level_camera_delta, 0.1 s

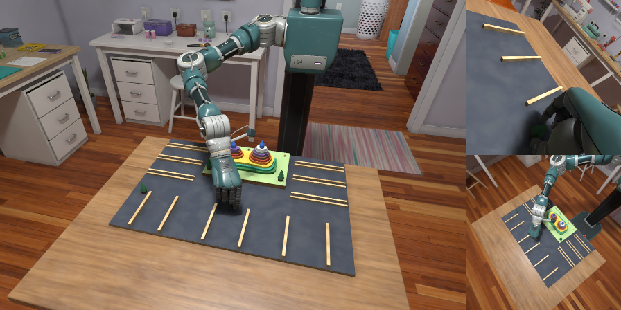R 0 634 618, 2 100 -6, 30 -6 -95, 15, tips 15 26 124, 15 68 125, 7 44 75, -10 40 66, -21 39 60. Camera 667, 0 60 80, 100 0 0

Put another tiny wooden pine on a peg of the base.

R501499501500500500494t500504500i500495500m500500500r500500500l500500500
